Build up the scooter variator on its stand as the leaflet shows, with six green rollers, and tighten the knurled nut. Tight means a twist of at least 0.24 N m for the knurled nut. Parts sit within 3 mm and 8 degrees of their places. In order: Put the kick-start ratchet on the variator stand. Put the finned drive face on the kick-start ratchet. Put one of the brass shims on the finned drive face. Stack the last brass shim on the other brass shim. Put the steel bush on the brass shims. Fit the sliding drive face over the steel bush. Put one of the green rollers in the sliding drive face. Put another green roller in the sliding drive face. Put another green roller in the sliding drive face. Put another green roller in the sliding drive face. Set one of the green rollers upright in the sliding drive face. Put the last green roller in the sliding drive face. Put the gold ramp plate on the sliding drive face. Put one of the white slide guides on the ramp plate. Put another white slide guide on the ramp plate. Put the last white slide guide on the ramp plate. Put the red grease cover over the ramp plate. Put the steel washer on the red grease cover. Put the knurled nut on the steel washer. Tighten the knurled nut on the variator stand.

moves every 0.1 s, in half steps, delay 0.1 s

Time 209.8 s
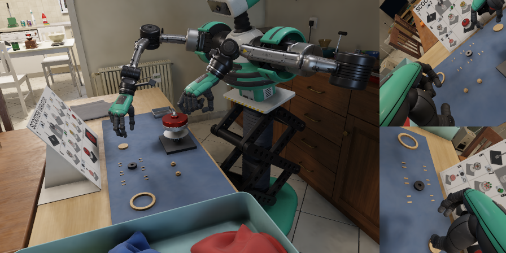C525 R433619497500600501462501407043t515518624i524575625m507575625r490540566l479539559e451548604 L501589458497600497597504525020t517478606i517429608m506456574r490460566l479461559e604557442

R526542383499480502500 L549470384502502497500
R524538393499482502500 L549470384502504497500
R518528420496486502500 L549472388
R510520449496492502500 L545474398501502498500
R502508475 L534478424501502498500
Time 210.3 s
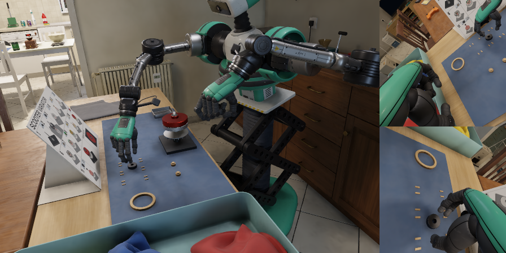C525 R439629471501600500477500403043t515518624i524575625m507575625r490540566l479539559e456561577 L514581427499600499597501522020t517478606i517429608m506456574r490460566l479461559e617558447

L522486452
L510492478
R499498502500500500500
R500498500
L500500500
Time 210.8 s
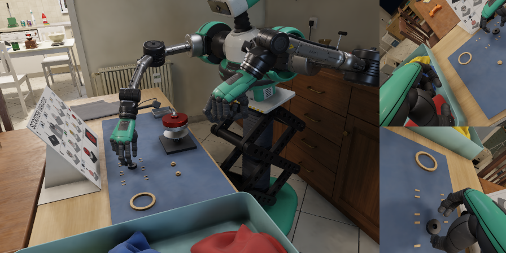C525 R439630469500600500478500402043t515518624i524575625m507575625r490540566l479539559e457562574 L518578418500600500598500521020t517478606i517429608m506456574r490460566l479461559e617558447

R500500500e501492498
R499506502
R499514502
R499524502
R496528502
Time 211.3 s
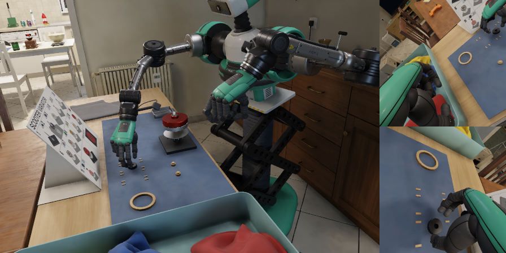C525 R439632469500600500478500402043t515518624i524575625m507575625r490540566l479539559e458562573 L518578418500600500598500521020t517478606i517429608m506456574r490460566l479461559e617558447

R499522502
R502514501
R500504500
hold
hold
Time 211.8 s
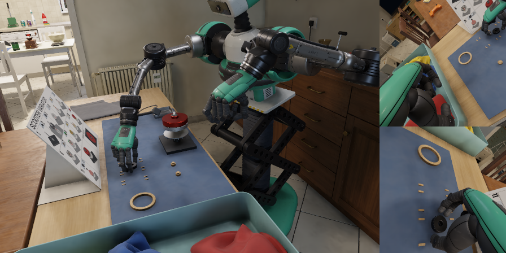C525 R439636469500600500478500402043t515518624i524575625m507575625r490540566l479539559e458565573 L518578418500600500598500521020t517478606i517429608m506456574r490460566l479461559e617558447

hold
R502500501t500506500i500495500m500495500
Rt500511500i500489500m500489500
Rt500512500i500488500m500489500
Rt500503500i500499500m500499500
Rt501506498i500499499m499499498r500501498l500500498
Rt501509498i499498499m499497498r500500497
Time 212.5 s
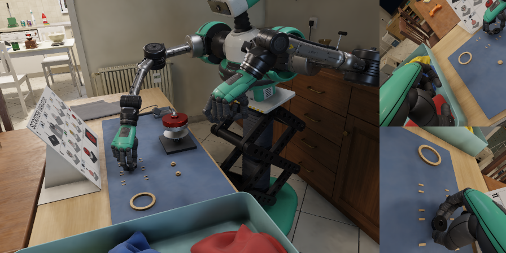C525 R439636469500600500478500402026t515526625i524566626m507567626r490540566l479539559e458565573 L518578418500600500598500521020t517478606i517429608m506456574r490460566l479461559e617558447

R500498500t501508498r500500497l501500497
R500494500i499495499m500494499r500500497
R500488500t500507499r500500497l501501498
R501482503500498500500i500495499r500500497l500500498
R506470506500488500500t500509498r500500497l500500498
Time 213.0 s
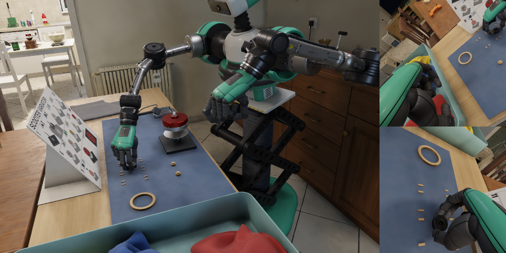C525 R439635469500600500478500402025t515527624i523566625m506567625r490540561l479540556e458565573 L518578418500600500598500521020t517478606i517429608m506456574r490460566l479461559e617558447

R511458512500476500500l500500498
R523454523500454500500r500501497l500501498
R534456532500434500500
R540460537500422500500e494514520
R544460539501416498500t499509498r500501499l500501498e498510506
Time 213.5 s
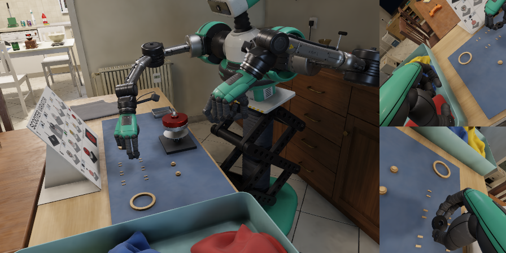C525 R443626474499600500509500400024t515527624i524566625m506567625r490541557l478541553e455565579 L518578418500600500598500521020t517478606i517429608m506456574r490460566l479461559e617558447

R542460541501414498500e503506492
R544462542499412497500e507504483
R544460539499412497500r499501499e511496473
R545462540501412498500e515492464
R545460540503412499500e517488461
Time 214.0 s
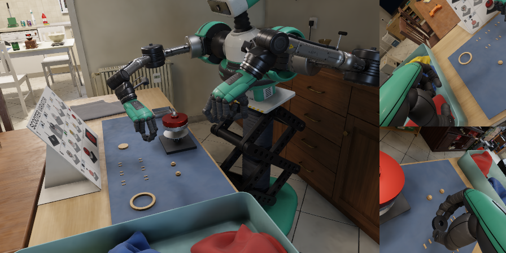C525 R454615484499600499577500436024t514527624i524566625m506567625r490542556l478542551e456565577 L518578418500600500598500521020t517478606i517429608m506456574r490460566l479461559e617558447

R545458540503414499500e519482462
R545460540503414499500e519480462
R545460540501414498500e518478466
R542464541503416499500e517480471
R539464536503422499500e517474475
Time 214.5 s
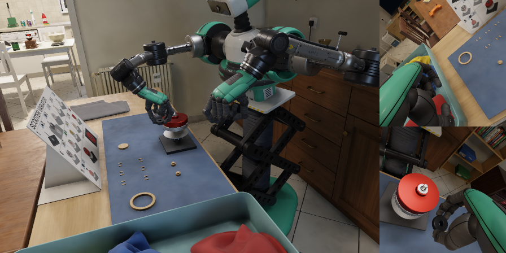C525 R466605495500600499600500509024t514527624i524566625m506567625r489542556l478542551e460561569 L518578418500600500598500521020t517478606i517429608m506456574r490460566l479461559e617558447

R530472527503440499500e512470482
R521482519503462499500e507476490
R510492509502480501500
hold
hold
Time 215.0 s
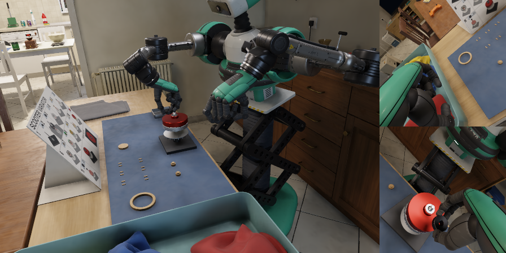C525 R473599501500600500585501553024t514527624i524566625m506567625r489542556l478542551e462555566 L518579418500600500598500521020t517478606i517429608m506456574r490460566l479461559e617558447

hold
R505500511
R510500521
R515500534
R518502541
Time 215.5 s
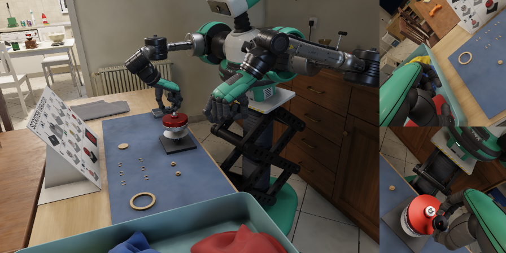C525 R474599503499600500584501554024t514527624i524566625m506567625r489542556l478542551e461556568 L518578418500600500598500521020t517478606i517429608m506456574r490460566l479461559e617558447

R517504536
R512506522503502499500
R506508509
R501510503
R499510502
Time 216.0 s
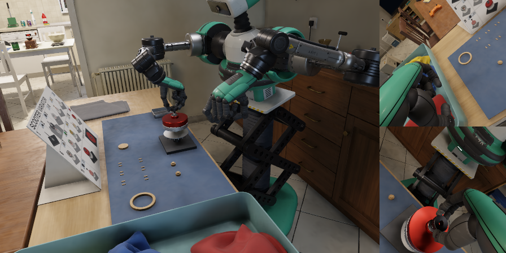C525 R477601510499600501585500553024t514527624i524566625m506567625r489542556l478542551e457557575 L518578418500600500598500521020t517478606i517429608m506456574r490460566l479461559e617558447

R500510500
R502508501
hold
R500500500
hold
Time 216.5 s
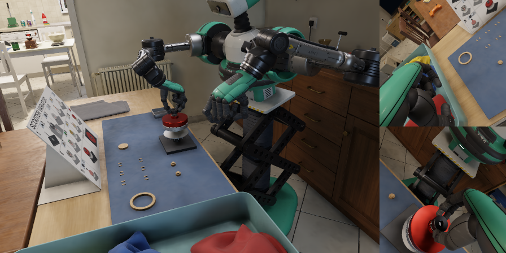C525 R477603510499600501585500553024t514527624i524565625m506567625r489542556l478542551e457558575 L518578418500600500598500521020t517478606i517429608m506456574r490460566l479461559e617558447

hold
R500500500498526499500e492496523
R502500501498556499500
R501500503500586500500e474500574
R499500502500608500500
R500498500500618500500e478494608
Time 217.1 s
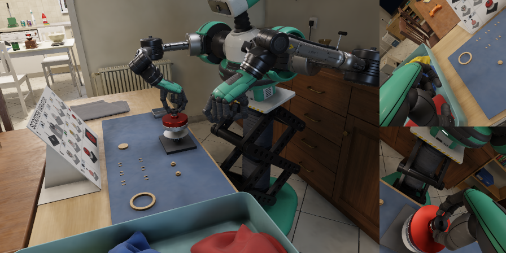C525 R477603510499600500598500519024t514527624i524565625m506567625r489542556l478542551e454558584 L518579418500600500598500521020t517478606i517429608m506456574r490460566l479461559e617558447

R500498500500620500500t502509498i499497499r500501500
R500500500498618499500e495474600
R500500500497614501500
R500498500499602502500e510444564
R500498500500592500500
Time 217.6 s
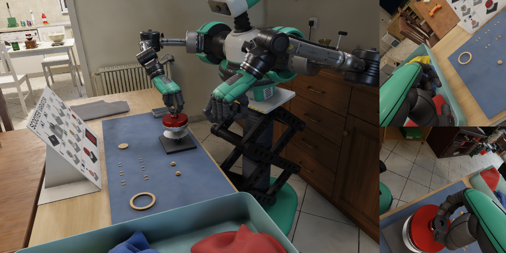C525 R478603510500600501564501423024t514528624i524566625m506567625r490543556l478542551e451553609 L518579418500600500598500521020t517478606i517429608m506456574r490460566l479461559e617558447

R500498500500586500500
R500500500500584500500e511452505
R500500500500582500500e513446487
R500500500500584500500
R500500500502594501500
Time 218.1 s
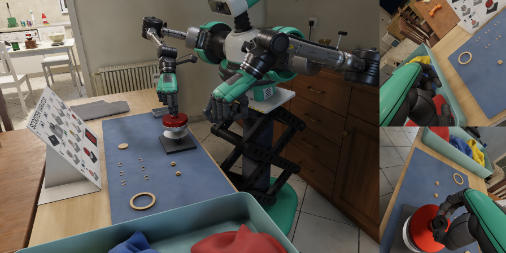C525 R478603510500600501490501401024t515528624i524566625m506567625r490543556l478542551e454539613 L518579418500600500598500521020t517478606i517429608m506456574r490460566l479461559e617558447

R501500498502602501500e510466425
R501500498500610500500
R500500500500616500500e526470390
R498500499502620501500
R498500499503620502500e537490388
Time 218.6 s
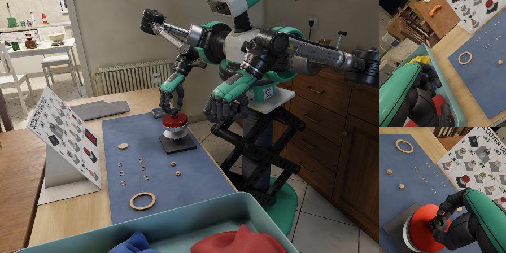C525 R478603510501600499414501450024t515528624i524566625m506567625r490543556l478542551e457531594 L518578418500600500598500521020t517478606i517429608m506456574r490460566l479461559e617558447

R500500500502620501500
R500500500503620499500e531520415
R499502502503620499500e539502428
R499502502503616499500e550478440
R501500503502602501500e549470456
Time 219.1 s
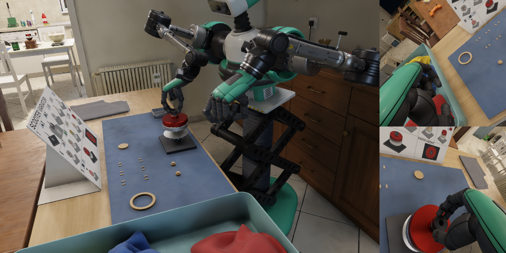C525 R477604510500600500416500554024t515527624i524565625m506567625r490543556l478542551e467531569 L518578418500600500598500521020t517478606i517429608m506456574r490460566l479461559e617557447

R501500503500584500500e555460465
R499500502500550500500e546462478
hold
hold
hold
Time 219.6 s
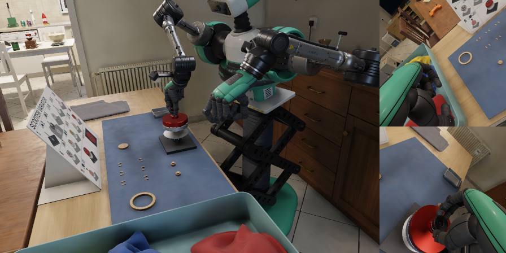C525 R477603510499600500462500593024t514527624i523565625m506567625r490543556l478542551e478523561 L518578418500600500598500521020t517478606i517429608m506456574r490460566l479461559e617558447

R500500500501492498500t500508498i499498500m500496499
R502500501500478500500t500503499i500499500m500498499e490504508
R502500501498442499500t500499500i500501500m500501500e475506522
R499500502498406499500
R500500500498386499500t499498500i500502500m500502500e472486549
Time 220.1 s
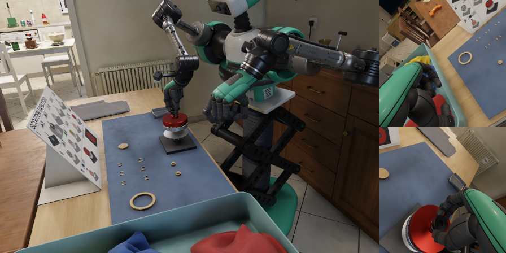C525 R477603510500600500444500583026t516526624i523566625m506567625r490543556l478542551e476524563 L518579418500600500598500521020t517478606i517429608m506456574r490460566l479461559e617558447

R502498501500382500500t499498500i500503500m500503500
R503498502499382502500t499496500i500505500m500505500r500499501l500500501
R502498501497382501500r500498503l500499504e469484585
R502498501498382499500t500498500r500498506l501497504
R502498501498382499500i500501500r500500505l500499504e462508607
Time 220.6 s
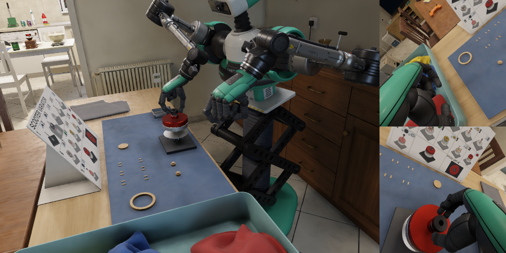C525 R477604510500600500400500493036t515521625i523571625m506572625r490542557l478541552e468520580 L518578418500600500598500521020t517478606i517429608m506456574r490460566l479461559e617558447

R502498501498384499500r500500503l500500502
R502498504498386499500r500500502l501500502e467532606
R501498503498396499500r500500502l501500502e477532588
R499498502496408499500r500500502
R497500501497416498500r500500502l500500502
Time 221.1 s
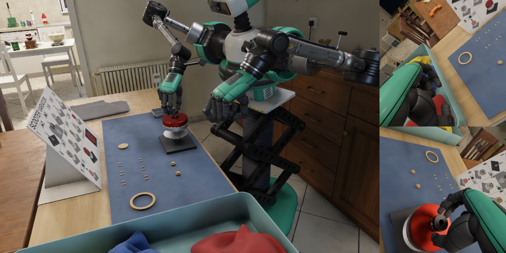C525 R478604510500600502455501411037t515521624i523572625m506573625r490541563l479540557e459525606 L518578418500600500598500521020t517478606i517429608m506456574r490460566l479461559e617558447

R497500501498422499500
R498498499498426499500
R498498499497426498500r500499501l501500501
R497500501498420499500
R497500501499414497500
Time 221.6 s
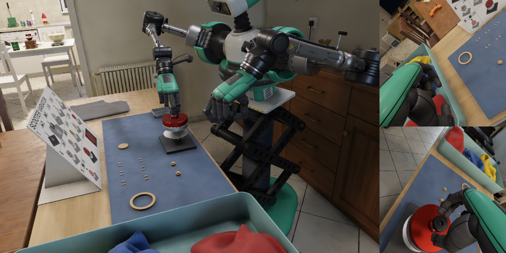C525 R478603510499600500525501403037t515521624i523572625m506573625r490541565l478539559e455537613 L518578418500600500598500521020t517478606i517429608m506456574r490460566l479461559e617558447

R497500501499406497500
R498500499498394499500e490548433
R500500500500386500500
R501500498500382500500e507522396
R501500498500382500500
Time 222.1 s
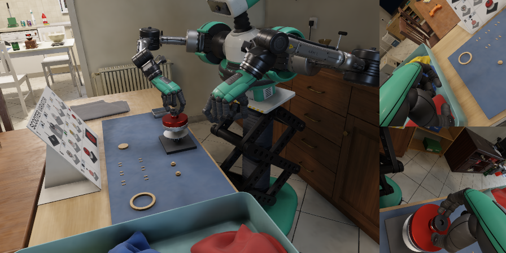C525 R477603511499600500592500460037t515521624i523572625m506573625r490540566l479539559e451551600 L518578418500600500598500521020t517478606i517429608m506456574r490460566l479461559e617558447

R501500498500382500500e527506393
R500500500502390501500
R500500500502406501500e531494422
R500500500502432501500
R498498499502466504500
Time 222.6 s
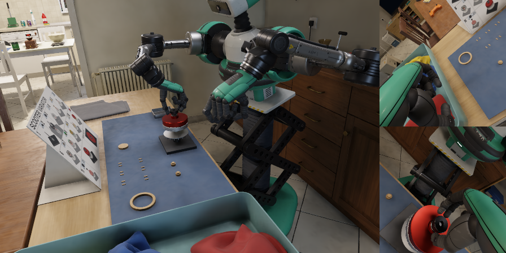C525 R478604511501600499583499555037t515521624i523572625m506573625r490540566l479539559e457553576 L518579418500600500598500521020t517478606i517429608m506456574r490460566l479461559e617558447

hold
hold
hold
R500500500500506500500t500505500i500496500m500495500
R500500500500514500500i500490500m500490500
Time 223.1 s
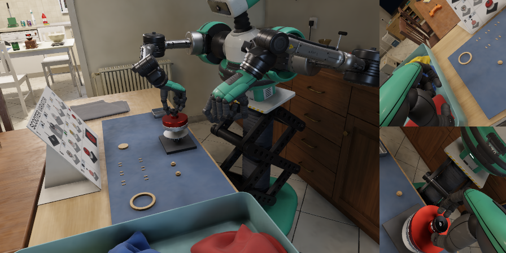C525 R477603511500600500574500567037t515521624i523572625m506573625r490540566l479539559e459553572 L518578418500600500598500521020t517478606i517429608m506456574r490460566l479461559e617558447

R500500500500534500500t500505500i500496500m500495500
R500500500500556500500t500505500i500496500m500495500e483500539
R500500500500582500500t500502499i500499500m500498499
R499500502499602502500t501506498i500497499m500495498r500500498l500500499e471496586
R499500502500612500500t501509497i499495498m500493497r500500497l500500497
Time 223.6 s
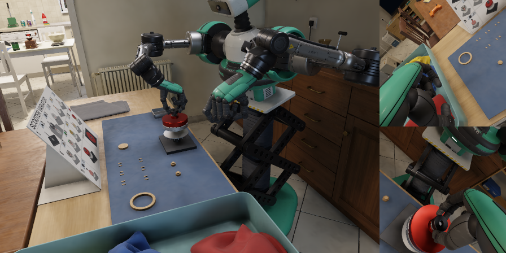C525 R477604510500600500595500533026t515526625i524566626m506567626r490540566l479539559e455553580 L518578418500600500598500521020t517478606i517429608m506456574r490460566l479461559e617557447

R499498502500614500500i499496499r500500497e481484603
R500498500500616500500t501508499r500500497l501500497
R500498500497616501500r500500497e500464597
R499498502497610501500r500500497l501501498
R499498502497602501500t501508498r500500497l500500498e518432556 Le502500501
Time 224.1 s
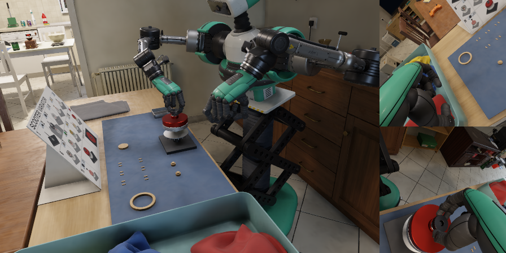C525 R478604510499600501576501435024t515527624i524565625m507567625r490540562l479540556e451548605 L518578418500600500598500521020t517478606i517429608m506456574r490460566l479461559e617558447

R500498500498592499500
R500498500500580500500i499495499r500501497l500500498e529414510
R500498500500572500500
R502500501502574501500e518454488
R502500501502578501500r500501499l500501499e500496483
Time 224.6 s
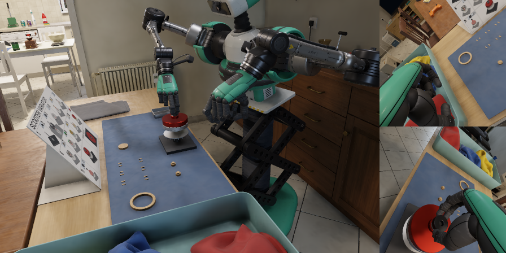C525 R478604510500600500506500400024t515527624i523565625m507567625r490541558l479540552e457529612 L518578418500600500598500521020t517478606i517429608m506456574r490460566l479461559e617558447

R500498500499582502500t501507499i500496499
R500498500499592502500t501507498r500501499l500501499
R500498500502606501500r499501499l500501499e519468414
R500500500502614501500
R500500500502616501500r500501499e533478390
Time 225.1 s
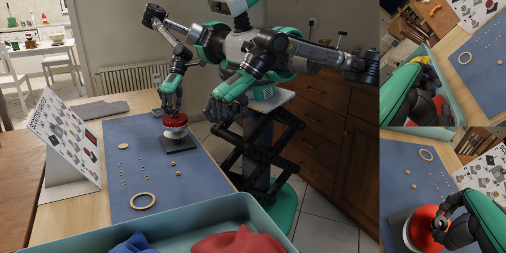C525 R478604510501600500432500427024t515527624i524565625m507567625r490542556l478541551e459525600 L518578418500600500598500521020t517478606i517429608m506456574r490460566l479461559e617558447

R500500500502614501500
R500500500503614499500e538500400
R500498500503604499500
R503498499503588499500
R502498501503558499500
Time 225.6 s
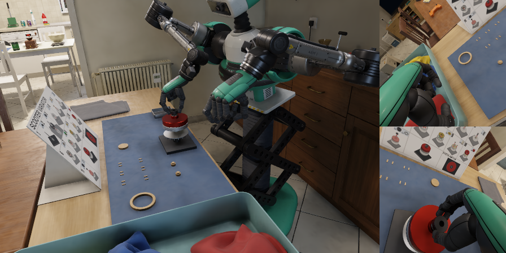C525 R477604510500600499402500519024t515526624i524564625m507566625r490543555l478542551e468524575 L518579418500600500598500521020t517478606i517429608m506456574r490460566l479461559e617558447

R502500501503526499500
hold
hold
R503498499499492497500m499495498
R503498499498478499500t501504499i500499499m500498499
